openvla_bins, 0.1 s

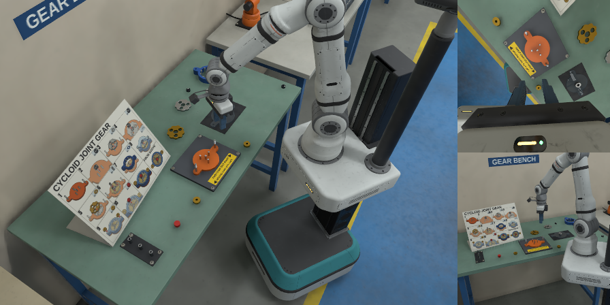R -32 -108 1340, 0 63 77, -49 -67 55, 34. Base. Camera 1199, 0 -63 -78

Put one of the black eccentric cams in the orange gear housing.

120 116 143 128 127 127 78 128 128 128
